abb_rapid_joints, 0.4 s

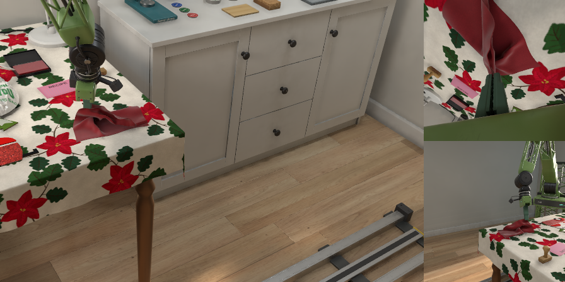R joints 2 42 112 52 19 7, 853 40 823, 24 26 -94, -81 -49 -34, 2. Torso joints 580. Camera -146 -849 1645, 74 36 -57, 49 -87 8
MoveAbsJ [1.7,41.8,112.4,52.3,19.3,7.4], vmax, fine, tool0;
g_MoveTo 1.8;
Set_torso [580.0];

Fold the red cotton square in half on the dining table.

MoveAbsJ [4.2,41.1,116.4,70.1,21.7,-20.8], vmax, fine, tool0;
g_MoveTo 0.0;
